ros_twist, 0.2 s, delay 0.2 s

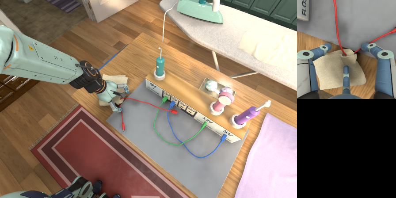R 558 31 33, 25 -19 -95, -89 35 -30, 83, tips 0 -51 146, 43 25 146, -43 24 146. Base. Camera 364 -270 661, 37 25 -89, 51 -86 -3

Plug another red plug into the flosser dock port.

twist: {linear: {x: 0.003, y: 0.004, z: 0.002}, angular: {x: 0.01, y: -0.01, z: 0.02}}
gripper: {position: 0.112}
thumb: {thumb_x: 0.000, thumb_y: -0.006, thumb_z: 0.000}
index: {index_x: 0.012, index_y: 0.008, index_z: -0.003}
middle: {middle_x: -0.012, middle_y: 0.013, middle_z: -0.003}
cmd_vel: {linear: {x: 0.000, y: 0.000}, angular: {z: 0.00}}
